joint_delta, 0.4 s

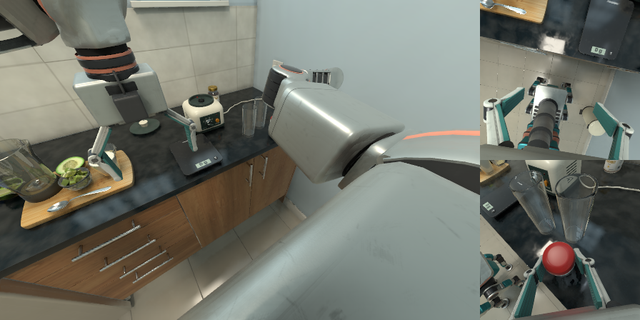R joints 94 9 101 75 63 136 -3, 588 -572 59, 42 49 -76, 77 -64 0, 61. L joints 111 6 -82 95 -110 121 -130, 417 -35 233, 0 0 -100, 0 -100 0, 144. Torso joints 294. Camera 115 -45 483, 59 -39 -71, -55 -83 0

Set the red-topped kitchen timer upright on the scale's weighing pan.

R686500578469182550350490 L500500500501500500500500
